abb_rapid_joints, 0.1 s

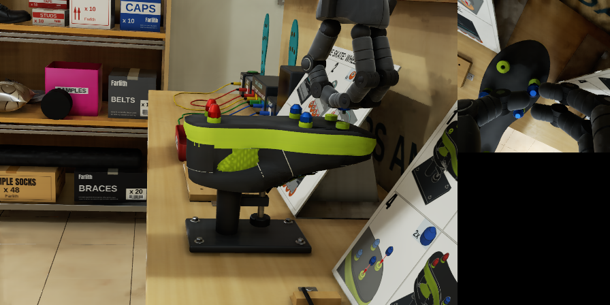R joints 150 22 -135 95 -71 52 -146, 744 -173 217, 0 1 -100, 44 -90 -1, 5, tips 0 -17 160, 15 15 160, -15 7 158. Torso joints 325. Base. Camera 473 -968 359, 14 96 -26, 99 -13 7
MoveAbsJ [149.9,21.9,-134.8,95.3,-70.5,52.1,-146.1], vmax, fine, tool0;
g_MoveTo 5.1;
Set_thumb [0.0,-16.5,160.0];
Set_index [15.2,15.3,160.0];
Set_middle [-15.2,6.9,158.4];
Set_torso [324.8];
Set_base [0.0,0.0,0.0];

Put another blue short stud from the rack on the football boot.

MoveAbsJ [149.2,22.0,-135.0,94.6,-70.5,53.5,-146.8], vmax, fine, tool0;
g_MoveTo 0.0;
Set_thumb [0.0,-12.2,157.8];
Set_index [15.2,8.9,156.7];
Set_middle [-15.2,7.3,158.0];
